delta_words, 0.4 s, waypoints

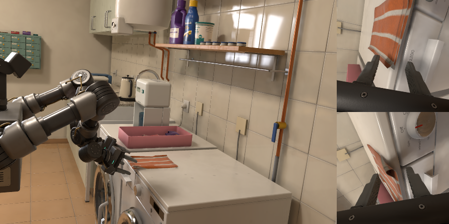R -123 513 1386, 76 41 50, -40 91 -14, 50. L -165 513 1503, 90 42 14, -40 90 -14, 50. Base. Camera 1375, 2 18 98, 100 -8 0

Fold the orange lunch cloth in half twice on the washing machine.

R right 9 up 2 away 3 tipaway 1 tipright 2 close 7 L right 10 up 2 away 4 tipaway 1 tipright 3 close 7 B500500500
